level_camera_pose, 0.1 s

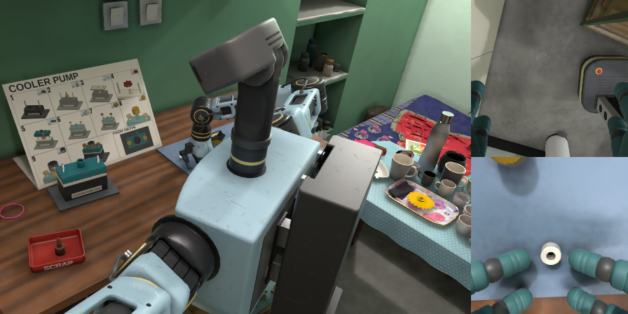R -30 805 1123, 0 100 1, 65 0 -76, 28, tips 19 -22 109, 19 22 109, -19 22 109, -19 -22 109. L -400 590 314, 0 100 0, 44 0 90, 112, tips 19 66 131, 19 -66 131, -19 -66 131, -19 66 131. Base. Camera 811, 6 55 84, 99 -11 0
R493701531500600501565500424028t500500500i500500500m500500500r500500500 L400647328500600500544500590112t500500500i500500500m500500500r500500500 B500500500

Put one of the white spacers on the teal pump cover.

R493702531t500499500
